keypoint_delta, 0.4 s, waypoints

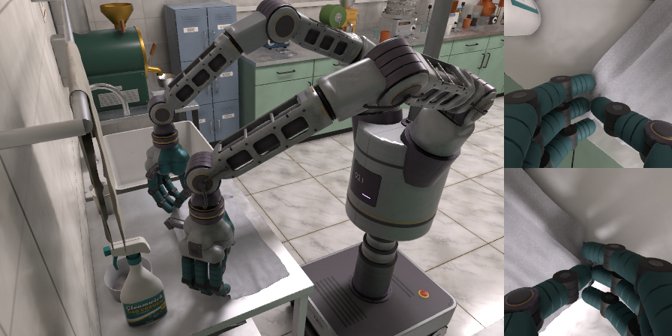R -279 769 1044, 1 100 0, -94 1 34, 0, tips 0 -10 231, 37 4 233, 0 17 236, -37 2 233. L -108 769 675, 0 100 0, 34 0 94, 0, tips 0 18 230, 37 -4 232, 0 -9 235, -37 0 233. Camera 1695, 0 52 86, 100 0 0

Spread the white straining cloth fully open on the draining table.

R500500500504500499495500502t500507497i500500500m500491497r500499500 L499500499t500495498i500500500m500507497r500500500
